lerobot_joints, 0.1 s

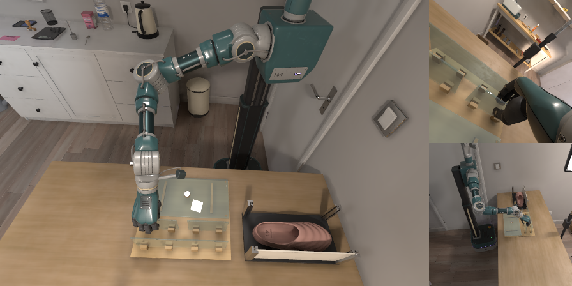R joints -2 71 -12 87 61 -40 16, 490 -505 103, 0 0 -100, 99 -16 0, 13, tips 15 33 124, 21 62 125, 4 60 126, -12 60 122, -28 63 109. Torso joints 797. Base. Camera 738 -377 802, -62 13 -77, 14 99 5
{"j1.pos": -2.3, "j2.pos": 71.5, "j3.pos": -11.5, "j4.pos": 87.5, "j5.pos": 61.5, "j6.pos": -40.0, "j7.pos": 15.9, "grip.pos": 13, "thumb_x.pos": 15.4, "thumb_y.pos": 33.1, "thumb_z.pos": 124.4, "index_x.pos": 20.7, "index_y.pos": 62.1, "index_z.pos": 125.2, "middle_x.pos": 4.2, "middle_y.pos": 60.0, "middle_z.pos": 125.7, "ring_x.pos": -12.1, "ring_y.pos": 60.1, "ring_z.pos": 121.9, "little_x.pos": -27.7, "little_y.pos": 63.2, "little_z.pos": 109.2, "t1.pos": 796.5, "forward.pos": 0.0, "left.pos": 0.0, "turn_left.pos": 0.0}

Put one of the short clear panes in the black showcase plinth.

{"j1.pos": -2.3, "j2.pos": 71.5, "j3.pos": -11.5, "j4.pos": 87.5, "j5.pos": 61.5, "j6.pos": -40.0, "j7.pos": 15.9, "grip.pos": 5, "thumb_x.pos": 15.3, "thumb_y.pos": 36.8, "thumb_z.pos": 124.4, "index_x.pos": 20.7, "index_y.pos": 58.0, "index_z.pos": 125.2, "middle_x.pos": 4.2, "middle_y.pos": 54.0, "middle_z.pos": 125.7, "ring_x.pos": -12.1, "ring_y.pos": 54.1, "ring_z.pos": 121.9, "little_x.pos": -27.7, "little_y.pos": 58.2, "little_z.pos": 109.2, "t1.pos": 796.5, "forward.pos": 0.0, "left.pos": 0.0, "turn_left.pos": 0.0}
